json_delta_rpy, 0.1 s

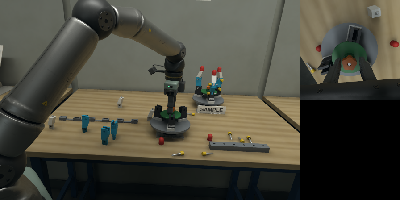R 636 44 110, 0 0 -100, 85 52 0, 39. Base. Camera 19 -498 465, 63 68 -37, 74 -67 3

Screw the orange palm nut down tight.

{"arm": {"position": {"x": 0.1, "y": -0.4, "z": 0.0}, "rotation": {"roll": 0.0, "pitch": 0.0, "yaw": 1.8}}}
